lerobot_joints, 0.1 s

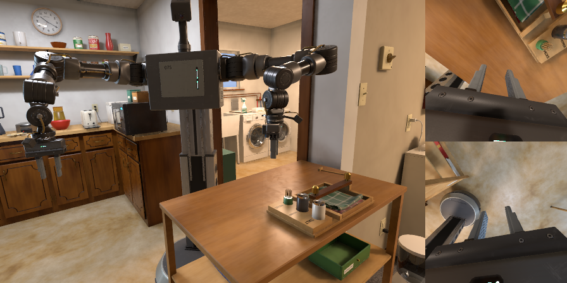R joints 98 39 -123 83 -62 9 -75, 569 -372 1005, 0 0 -100, 50 -86 0, 38. L joints 95 70 -113 131 -75 -10 47, 344 416 1022, 0 0 -100, 98 -21 0, 41. Torso joints 883. Base. Camera 1255 338 1273, -96 -17 -21, -17 99 -4
{"right_j1.pos": 97.6, "right_j2.pos": 38.6, "right_j3.pos": -123.5, "right_j4.pos": 83.2, "right_j5.pos": -62.1, "right_j6.pos": 9.3, "right_j7.pos": -75.0, "right_grip.pos": 34, "left_j1.pos": 95.3, "left_j2.pos": 70.2, "left_j3.pos": -112.8, "left_j4.pos": 131.4, "left_j5.pos": -75.3, "left_j6.pos": -10.2, "left_j7.pos": 47.2, "left_grip.pos": 38, "t1.pos": 883.0, "forward.pos": 0.0, "left.pos": 0.0, "turn_left.pos": 0.0}

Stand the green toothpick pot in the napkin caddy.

{"done": true}
